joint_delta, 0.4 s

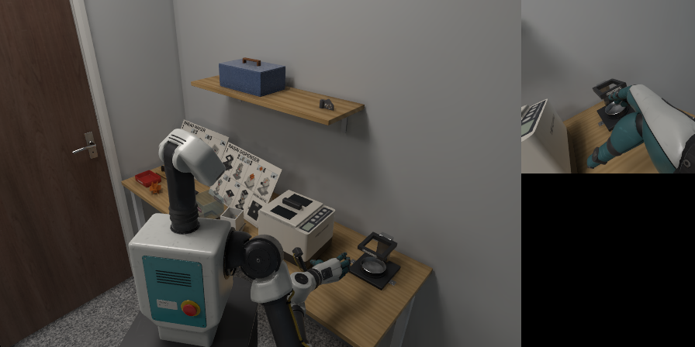R joints -28 22 122 -58 -48 143, 386 -364 908, 90 0 -44, 13 -95 27, 96, tips 15 -13 123, 21 107 124, 4 108 125, -13 108 121, -28 105 101. Torso joints 318. Base. Camera -644 -302 1804, 87 16 -48, 18 -98 0

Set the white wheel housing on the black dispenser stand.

R501506496503500505500t500500500i500500500m500500500r500500500l500499500 B441555578
